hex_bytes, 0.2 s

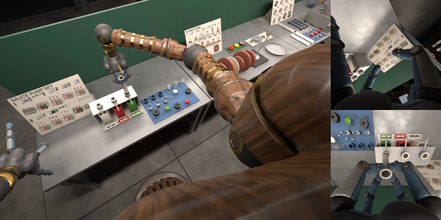R -267 649 614, 0 100 0, -97 0 25, 22, tips 0 -20 179, 20 0 179, 0 21 178, -22 0 179. L -639 690 191, -38 66 65, -86 0 -50, 57, tips 0 39 179, 146 0 158, 0 -38 179, -145 0 158. Base. Camera 1772, 0 86 52, 100 0 0

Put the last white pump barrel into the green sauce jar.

80B81B857800800800F798008627C077480079480077A7A088E7FF79E800800800800800800B46800800800800800800800800800800800800800800800
